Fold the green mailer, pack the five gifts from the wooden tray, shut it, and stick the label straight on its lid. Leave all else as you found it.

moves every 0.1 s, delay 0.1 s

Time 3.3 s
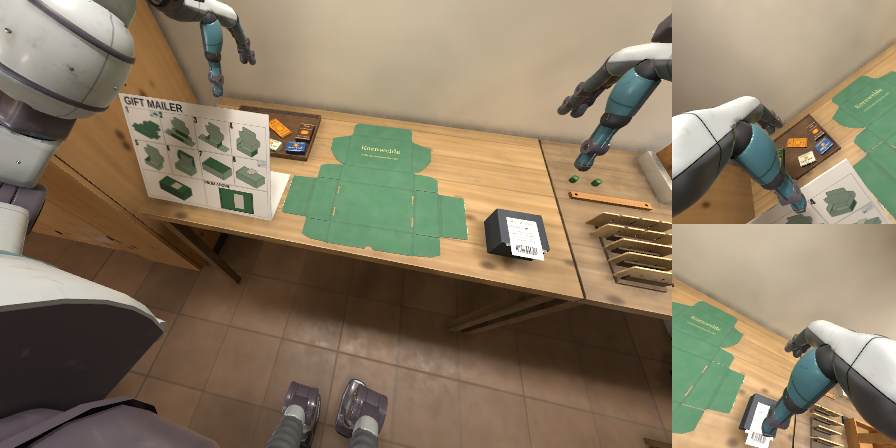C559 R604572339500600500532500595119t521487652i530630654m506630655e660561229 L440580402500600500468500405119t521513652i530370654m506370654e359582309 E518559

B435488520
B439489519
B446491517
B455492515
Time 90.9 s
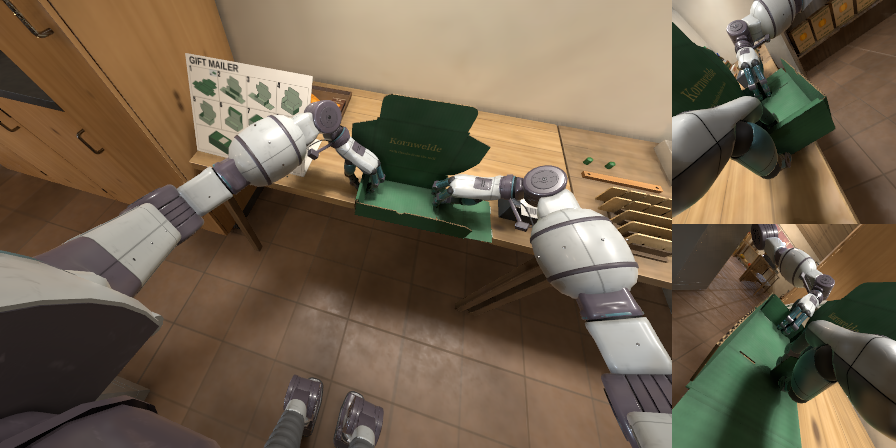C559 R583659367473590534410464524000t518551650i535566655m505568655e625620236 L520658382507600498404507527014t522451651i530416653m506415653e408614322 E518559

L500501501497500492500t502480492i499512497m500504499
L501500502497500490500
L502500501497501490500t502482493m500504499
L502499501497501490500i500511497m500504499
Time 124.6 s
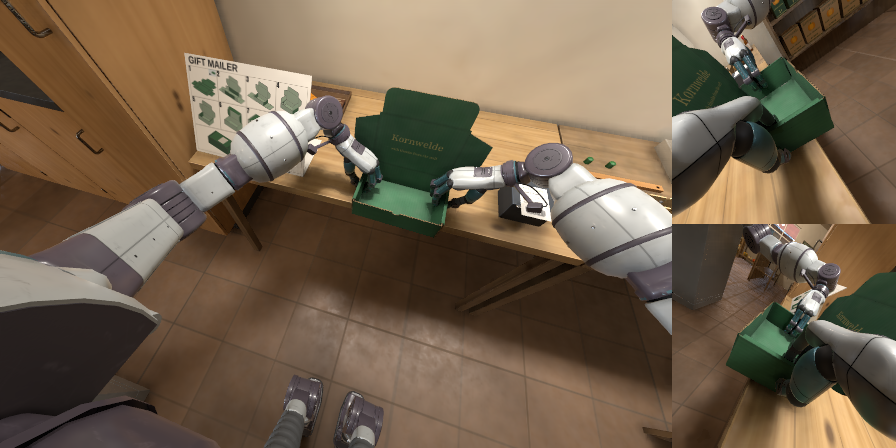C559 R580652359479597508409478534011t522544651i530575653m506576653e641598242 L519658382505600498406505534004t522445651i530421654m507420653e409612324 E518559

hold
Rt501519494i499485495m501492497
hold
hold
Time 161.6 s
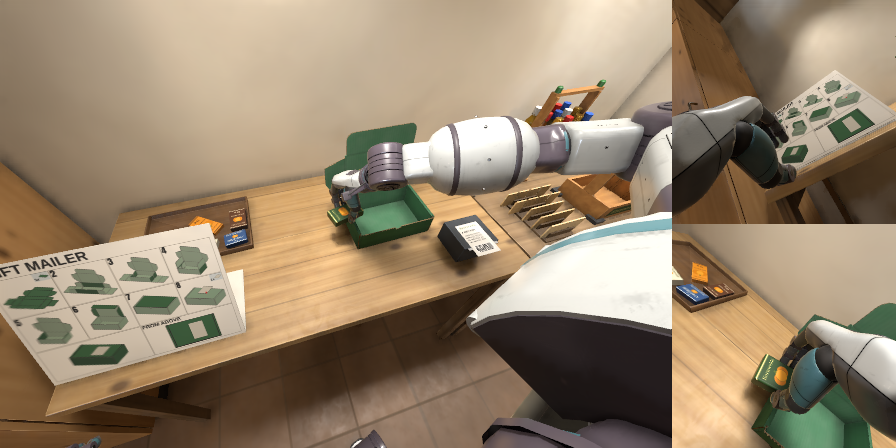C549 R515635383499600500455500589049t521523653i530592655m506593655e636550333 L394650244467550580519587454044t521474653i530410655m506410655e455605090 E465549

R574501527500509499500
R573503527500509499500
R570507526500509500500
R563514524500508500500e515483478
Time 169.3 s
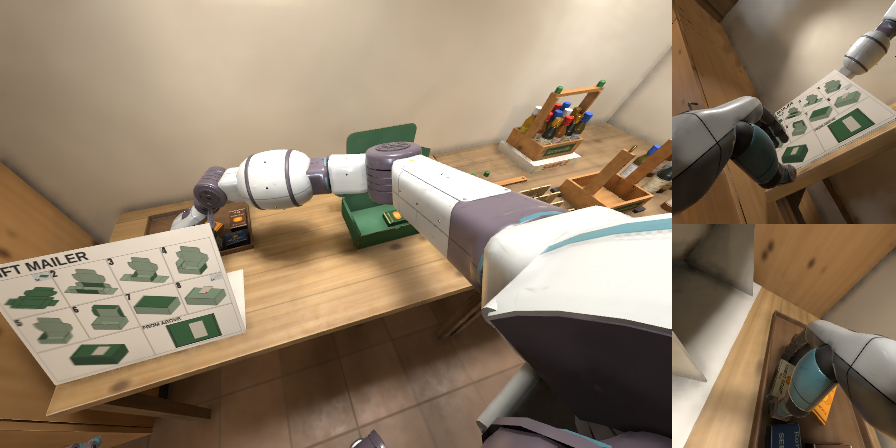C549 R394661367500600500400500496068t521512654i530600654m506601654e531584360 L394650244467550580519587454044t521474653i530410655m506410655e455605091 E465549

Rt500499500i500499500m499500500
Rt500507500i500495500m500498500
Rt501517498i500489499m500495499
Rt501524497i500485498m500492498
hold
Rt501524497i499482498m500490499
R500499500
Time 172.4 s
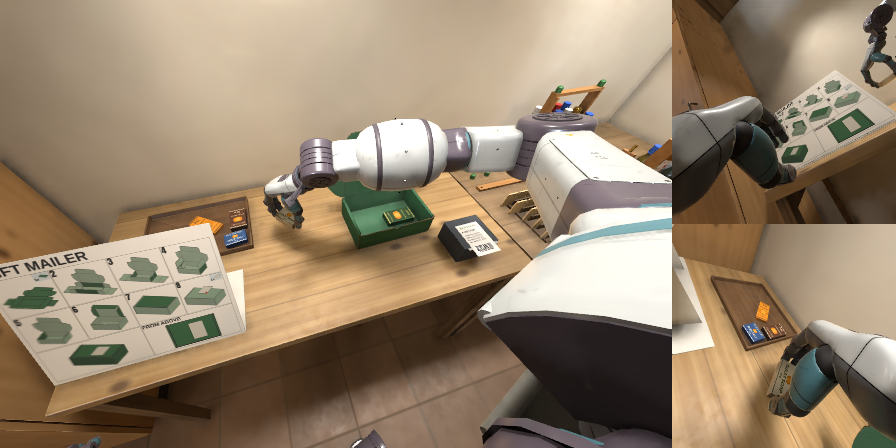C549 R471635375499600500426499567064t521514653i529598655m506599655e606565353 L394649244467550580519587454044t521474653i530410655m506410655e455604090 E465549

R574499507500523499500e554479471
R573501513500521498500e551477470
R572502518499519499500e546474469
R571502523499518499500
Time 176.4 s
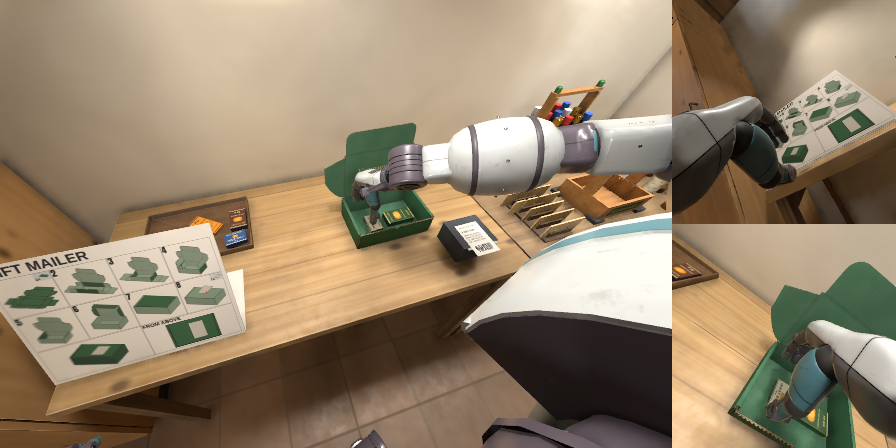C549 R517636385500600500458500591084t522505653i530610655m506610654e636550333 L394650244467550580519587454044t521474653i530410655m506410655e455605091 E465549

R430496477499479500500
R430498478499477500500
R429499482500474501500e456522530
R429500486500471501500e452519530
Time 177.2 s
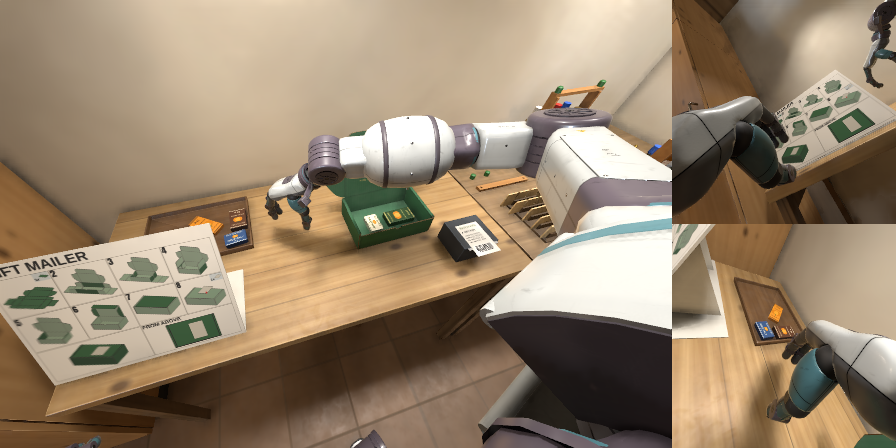C549 R460637374501600500406501534084t522505653i530610655m506610654e597565358 L394650244467550580519587454044t521474653i530410655m506410655e455605091 E465549

R436506505500466501500
R436507506500466501500
R434513504499467501500
R435519501500470501500
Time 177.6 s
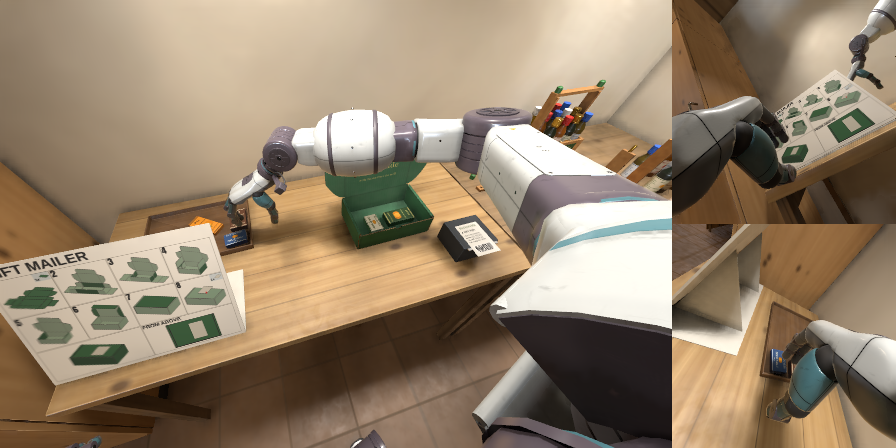C549 R437639376501600500400501493084t522505653i530610655m506610654e577568364 L394650244467550580519587454044t521474653i530410655m506410655e455605091 E465549

R445521498500476501500e433518501
R459518497501483501500e449513498
R479510498501491501500
R493504499
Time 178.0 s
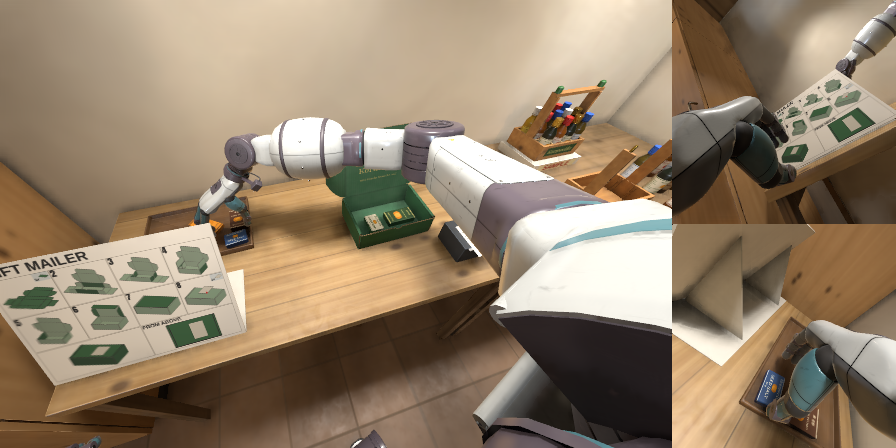C549 R416647375500600500408500461084t522505653i530610655m506610654e547576365 L394650244467550580519587454044t521474653i530410655m506410655e456605090 E465549

hold
hold
hold
R500513501t500497500i500503500m500503500
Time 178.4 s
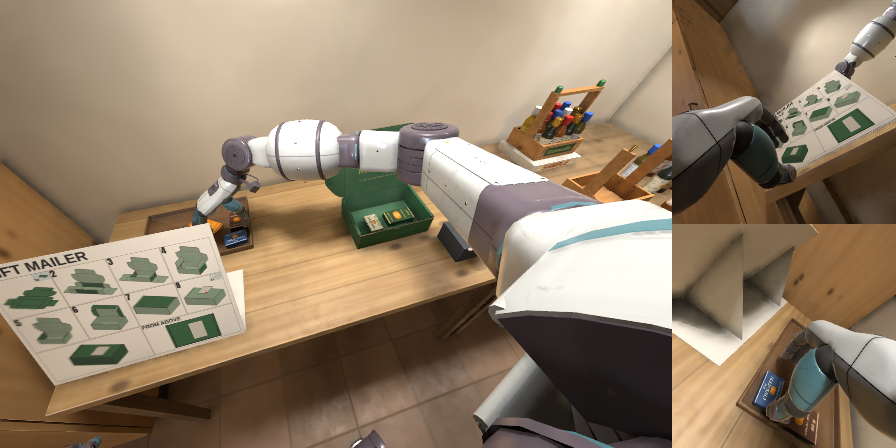C549 R416647375500600500408500461084t522505653i530610655m506610654e547576365 L394650244467550580519587454044t521474653i530410655m506410655e455605091 E465549

R501525501
R501531500
R500525501
R496517499e493505498
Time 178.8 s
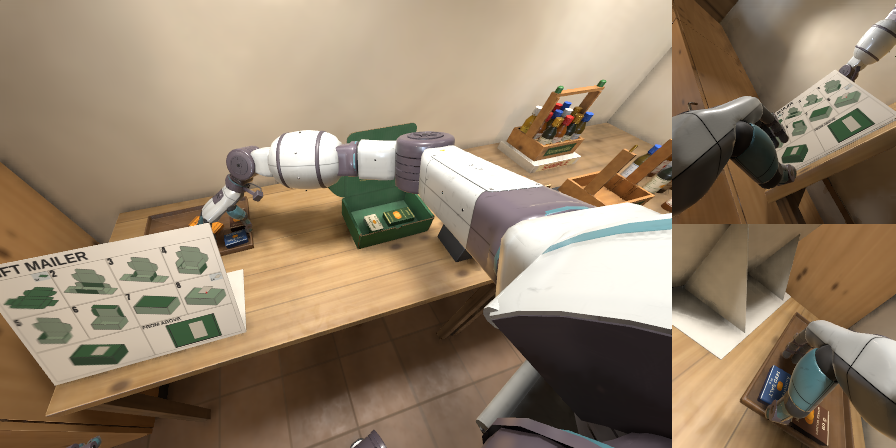C549 R416657375500600500408500462090t521503654i530613655m506613654e546581363 L394650244467550580519587454044t521474653i530410655m506410655e455605090 E465549

R492509496
R489509494500500500500
R489509495t500505500
R493509498t501509501
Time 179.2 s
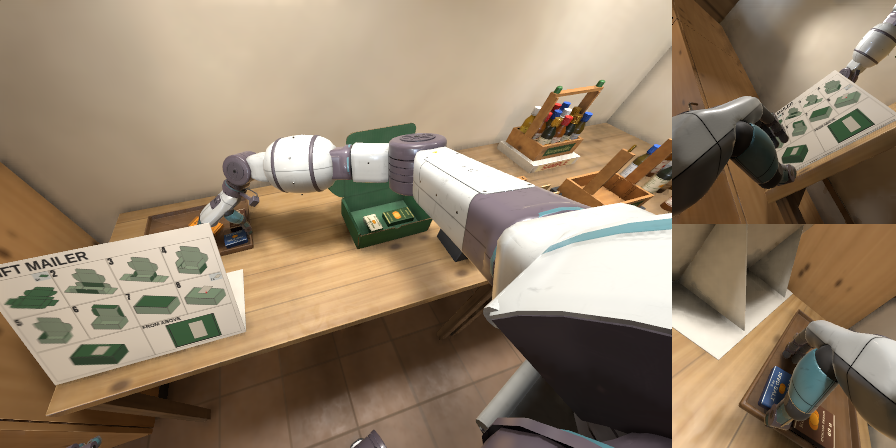C549 R413659375502600501408502462099t521494652i530613655m506613654e541581363 L393650244467550580519587454044t521474653i530410655m506410655e455605091 E465549

R498508499t500512501
Rt500514501
R499508498t499515501
Rt499516501
Rt499517501
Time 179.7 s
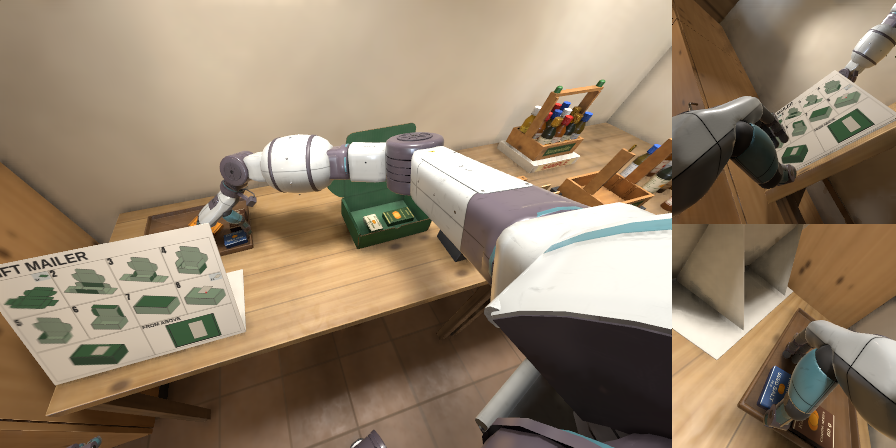C549 R413659375503600502407503462097t522496652i530613655m506613654e541581363 L393650244467550580519587454044t521474653i530410655m506410655e455605091 E465549

Rt500518501
R497507498t500520501
R497504498t500520501
R497502498t500520501
R497501498t500519501
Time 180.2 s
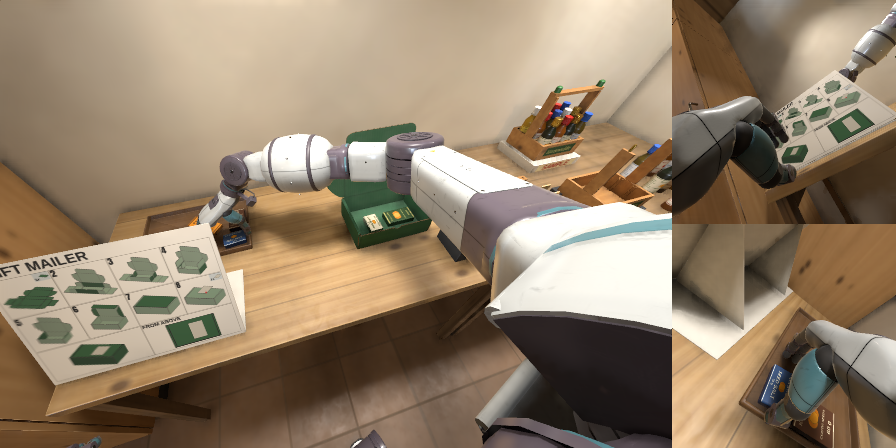C549 R413658375503600502408503462091t521502653i530613655m506613654e541580363 L393650244467550580519587454044t521474653i530410655m506410655e455605091 E465549

hold
R497502497
R496503497t500510500
R494504496t500508500
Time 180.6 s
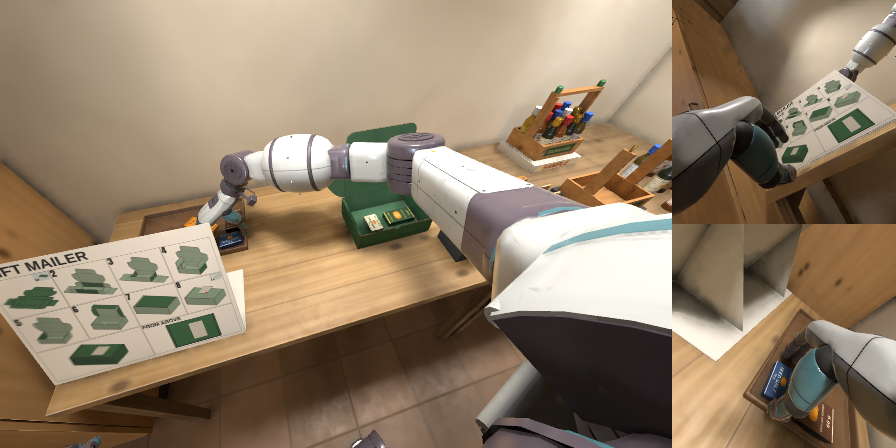C549 R413658374502600501408502462084t521509653i530613655m506613654e541581363 L393649244467550580519587454044t521474653i530410655m506410655e455605091 E465549

Rt500506500
Rt500506500
Rt500506501
Rt500505501
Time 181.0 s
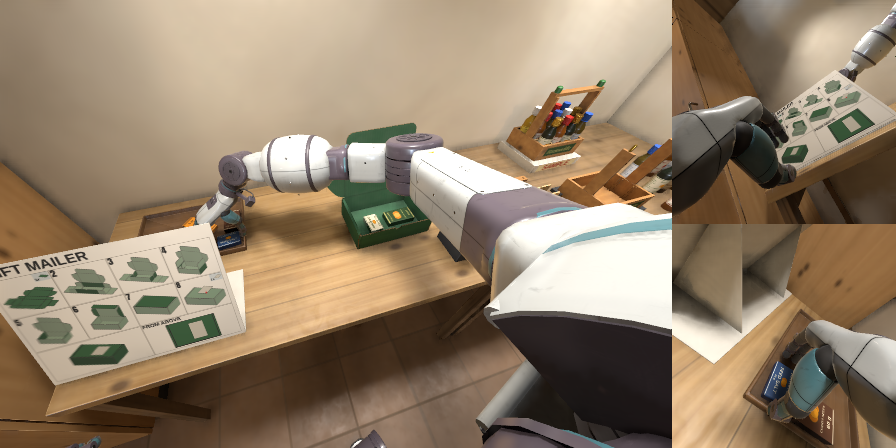C549 R412658374501600501408502462086t521507653i530613655m506613654e541581363 L393650244467550580519587454044t521474653i530410655m506410655e455605091 E465549

Rt500505501
R499504499t501504500
R504504501t501504500
R509504502t501503500
R513504503t501501500
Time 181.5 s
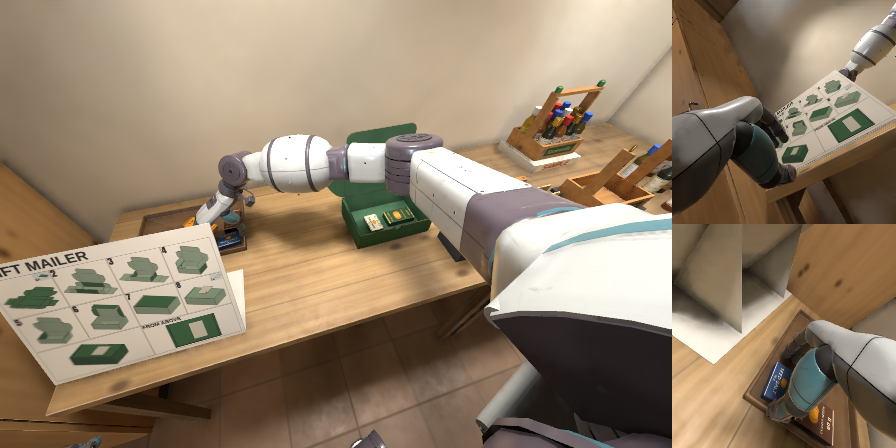C549 R413658374501600501408502462084t521509654i530613655m506613654e542581363 L394650244467550580519587454044t521474653i530410655m506410655e455605091 E465549

R514504504t501497500
Rt502494500
R504502501t501494500
Rt500495500
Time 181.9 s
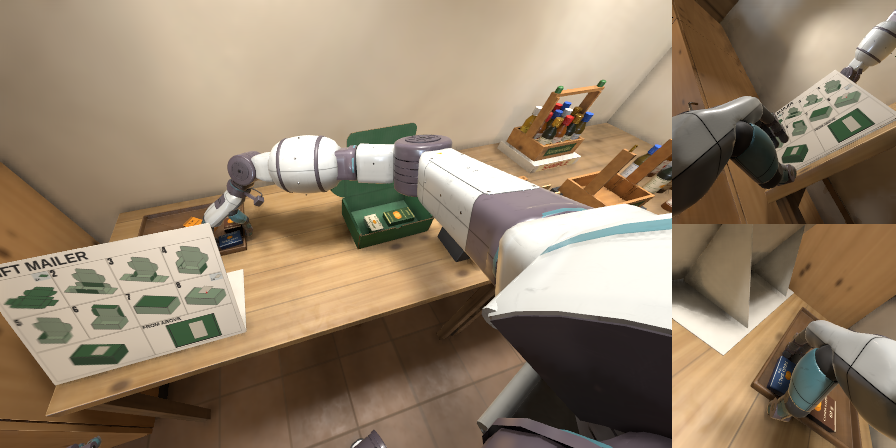C549 R417659375500600500408500462086t522507654i530613655m506613654e546582363 L394649244467550580519587454044t521474653i530410655m506410655e455605090 E465549

hold
hold
hold
R500497500
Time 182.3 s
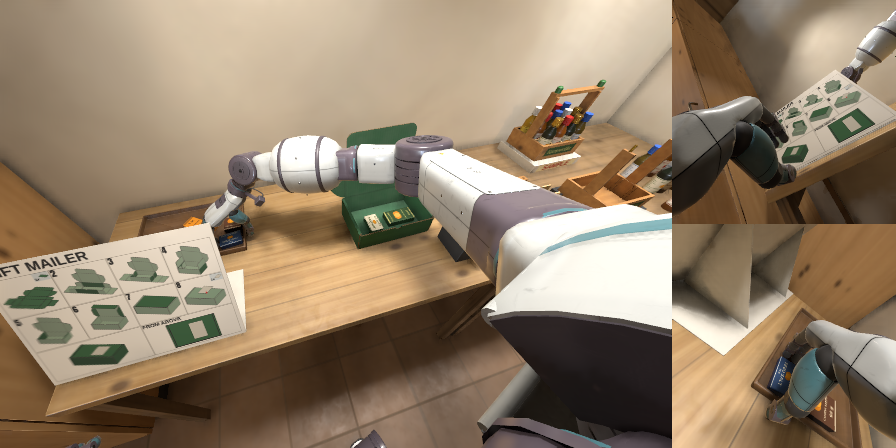C549 R417659375500600500408500462090t522503654i530613655m506613654e546582363 L394649244467550580519587454044t521474653i530410655m506410655e455605091 E465549

R498493500
R494493499
R490496497e491496501
R488500496e489497500
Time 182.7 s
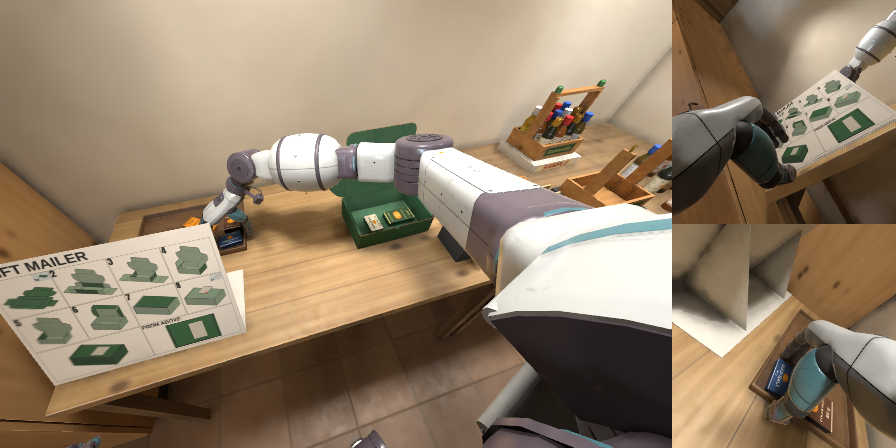C549 R415657375500600500408500462090t522503654i530613655m506613654e544581363 L394649244467550580519587454044t521474653i530410655m506410655e455605091 E465549

R489501497
R494503498
R497503499
R497502499
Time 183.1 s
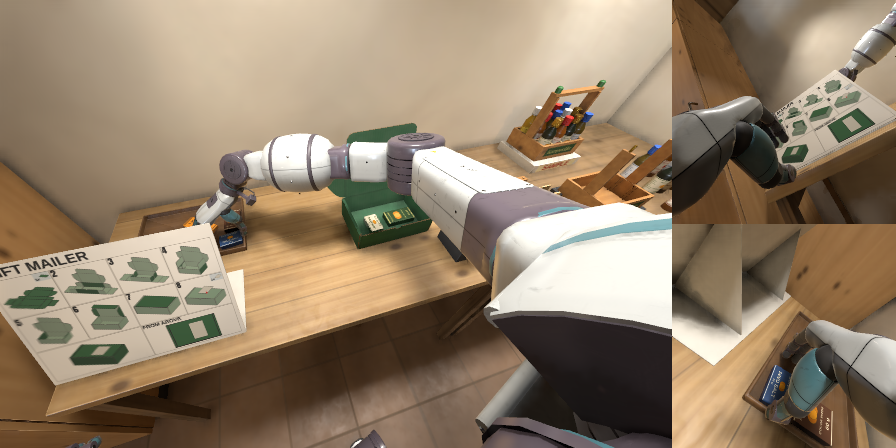C549 R412657374500600500408500462090t522503654i530613655m506613654e541581363 L394650244467550580519587454044t521474653i530410655m506410655e455605091 E465549

R495501498
R495501498
R495500498
R496500499
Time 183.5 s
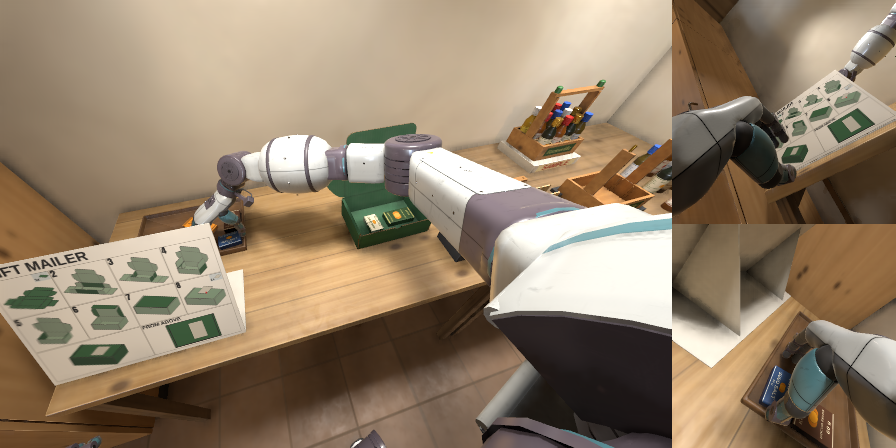C549 R410658373500600500408500462093t522500653i530613655m506613654e540581363 L394650244467550580519587454044t521474653i530410655m506410655e455605091 E465549

Rt499504500
R500501500
Rt499503500
Rt500503500
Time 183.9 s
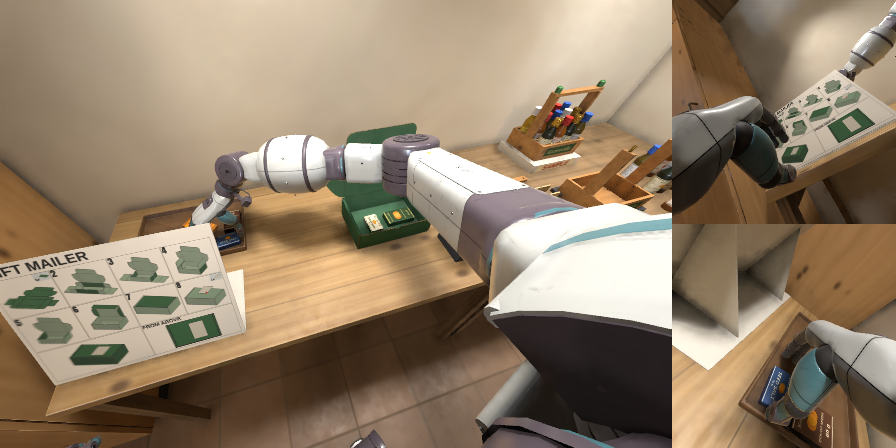C549 R409657373500600500408500462091t521502653i530613655m506613654e539581363 L394650244467550580519587454044t521474653i530410655m506410655e455605091 E465549

R498501499
R495501498
R492501498t500503500
R491502498
R495502499
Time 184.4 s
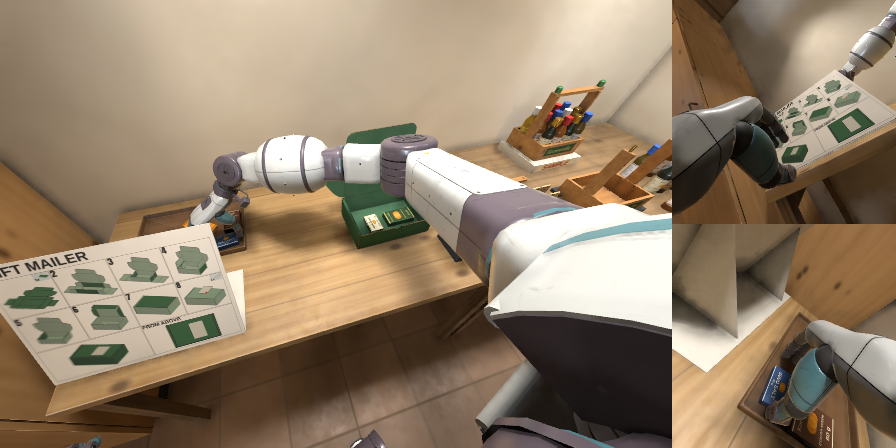C549 R407658372500600500408500462089t521504653i530613655m506613654e537582362 L394650244467550580519587454044t521474653i530410655m506410655e455605091 E465549

R502503502
R506505505t500499500
R504508503t500498500
R501508501
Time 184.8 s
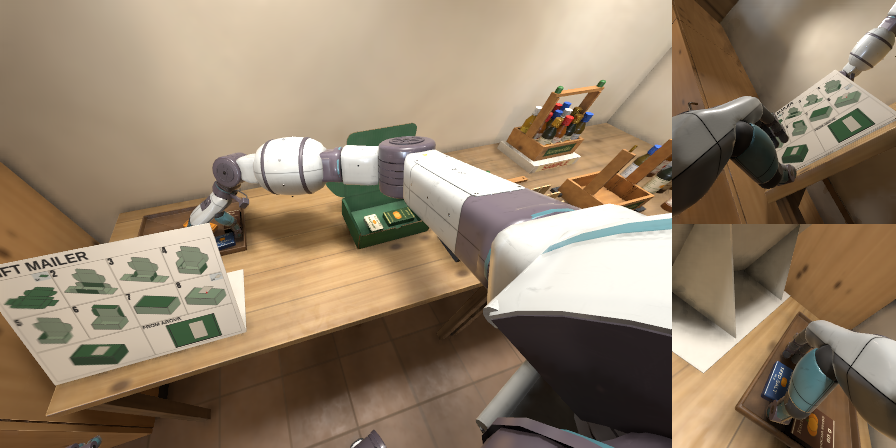C549 R408659373500600500408500462088t521505653i530613655m506613654e537583362 L394650244467550580519587454044t521474653i530410655m506410655e455605091 E465549

hold
Rt500498500
R500500500t500497500
hold
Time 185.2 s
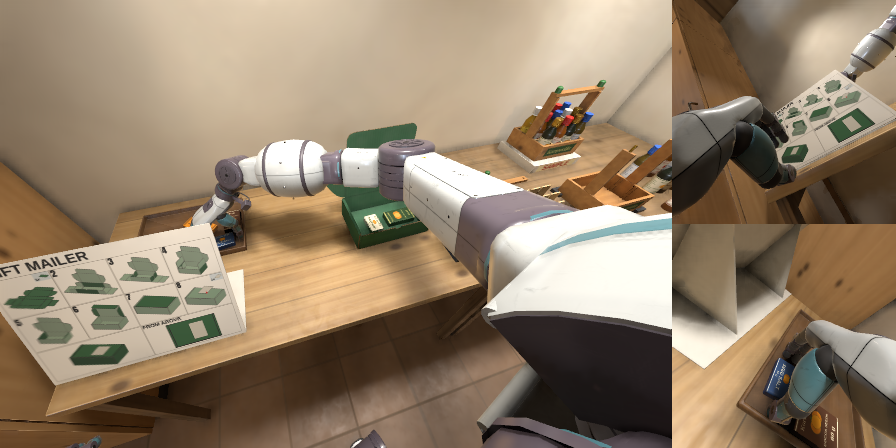C549 R408661373500600500408500462089t521504653i530613655m506613654e537583361 L394650244467550580519587454044t521474653i530410655m506410655e455605091 E465549

Rt500501500m500498500
Rt500506500i500496500m500495500
Rt500509500i500493500m500492500
Rt500511500i500490500m500490500
Rt500511500i500490500m500489500
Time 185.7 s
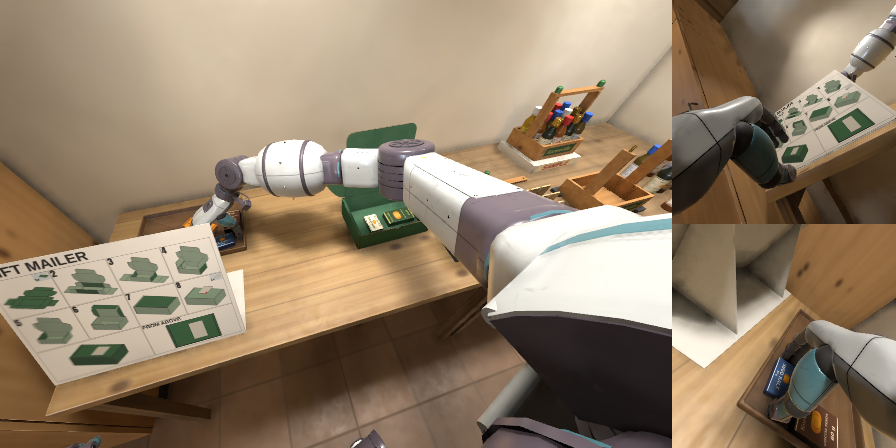C549 R408661373500600500408500462076t521511653i530608655m506607654e537583361 L394650244467550580519587454044t521474653i530410655m506410655e455605091 E465549

Rt500509500i500490500m500494500
Rt500501500i500499500m499500500
Rt501511499i500495499m500497499
Rt501521498i500490499m500494499
Rt501523497i500487499m500493499
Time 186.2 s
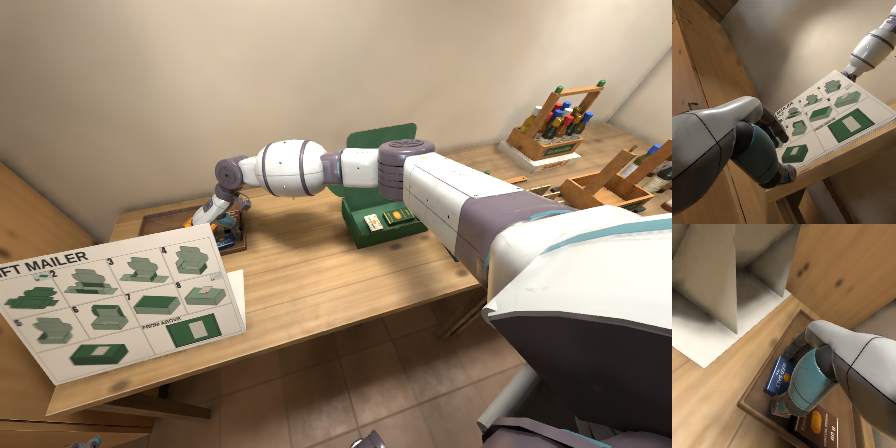C549 R408661373500600500408500462065t522517653i530602655m506602654e537583361 L394650244467550580519587454044t521474653i530410655m506410655e455605091 E465549

Rt501524496i500484498m500490498
Rm500489498
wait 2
R500498500
R500490500
R500480500e503488505
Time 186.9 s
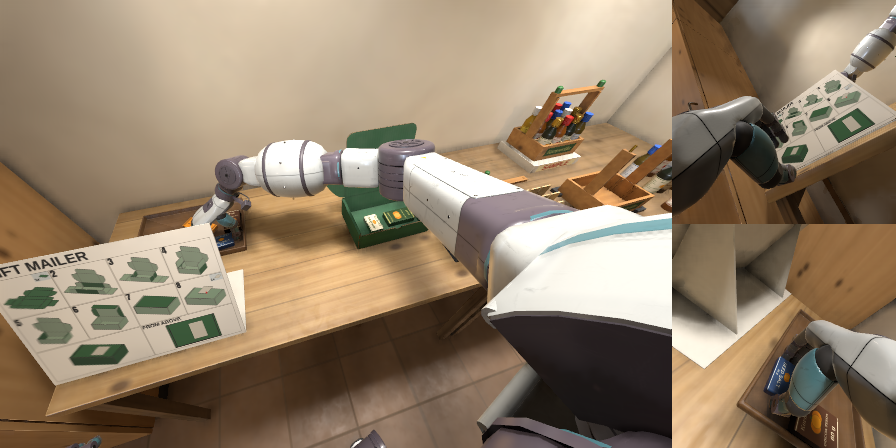C549 R408661373500600500408500462064t522516653i530601654m506601654e537583362 L394650244467550580519587454044t521474653i530410655m506410655e455605091 E465549

R500470500e504483507
R500467500e504483507
R500478500e503489504
R500491500
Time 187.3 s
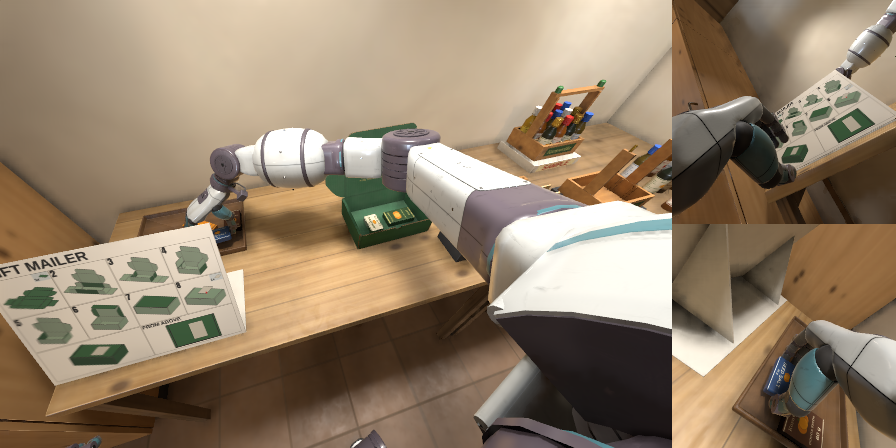C549 R408649373500600500408500462064t522516653i530601654m506601654e539577364 L394650244467550580519587454044t521474653i530410655m506410655e455605091 E465549

hold
hold
hold
R515488507500506500500
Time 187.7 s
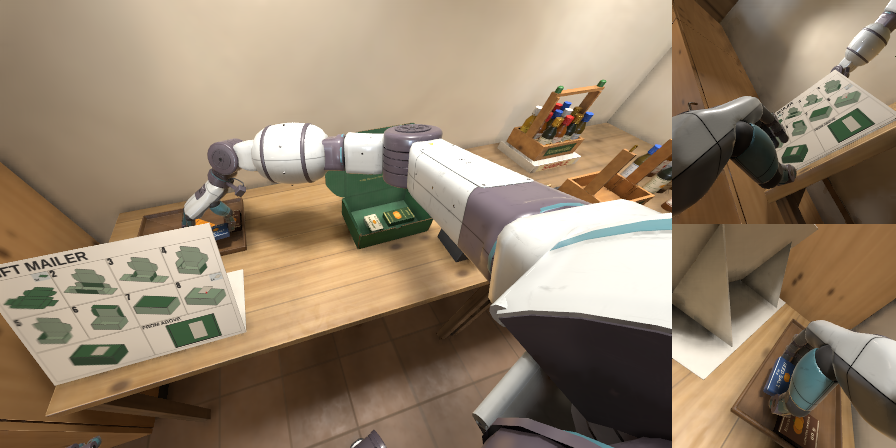C549 R408648373500600500408500462064t522516653i530601654m506601654e539577364 L394650244467550580519587454044t521474653i530410655m506410655e455605090 E465549

R531477514500513500500
R553471517500522500500
R566475510499528500500e579476503
R575483503499532500500
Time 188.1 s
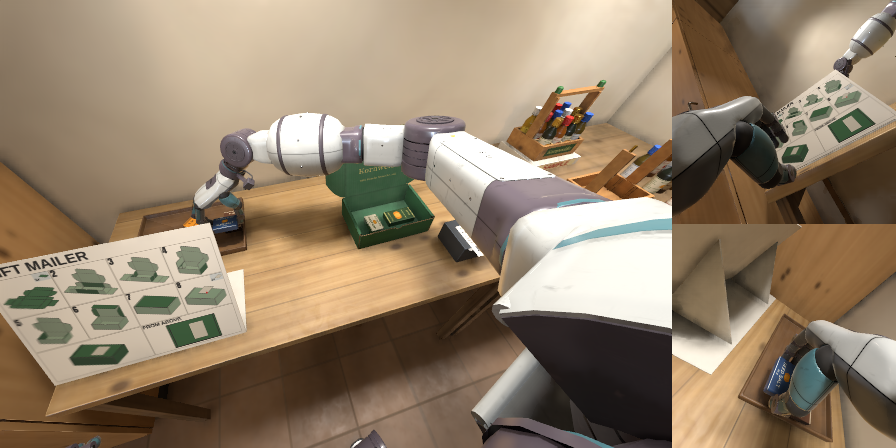C549 R423640378501600500401501483064t522516653i530601654m506601654e562569366 L394650244467550580519587454044t521474653i530410655m506410655e455605090 E465549

R575490495499534500500
R576496491499535500500
R577496491500535500500
R578497494500535499500
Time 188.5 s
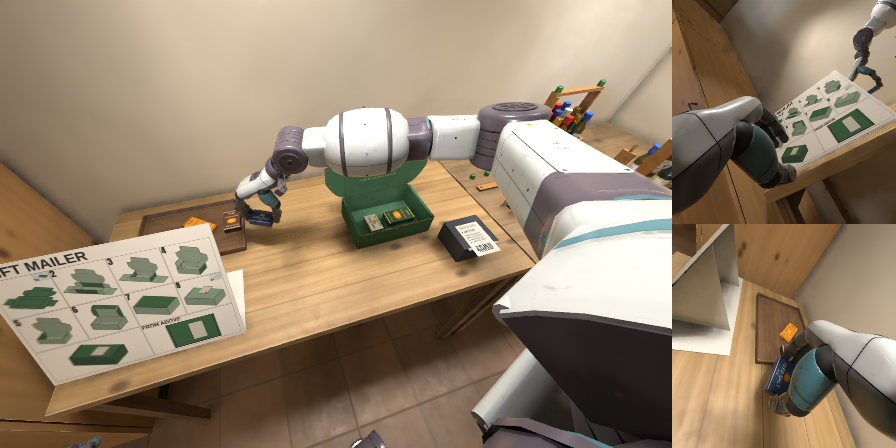C549 R453636376500600500405500530064t522516653i530601654m506601654e595564359 L394650244467550580519587454044t521474653i530410655m506410655e455604090 E465549

R578497498499534499500e564486471
R578499504499532499500e560482469
R578500509499530499500e556479467
R577501516500527499500e549477467
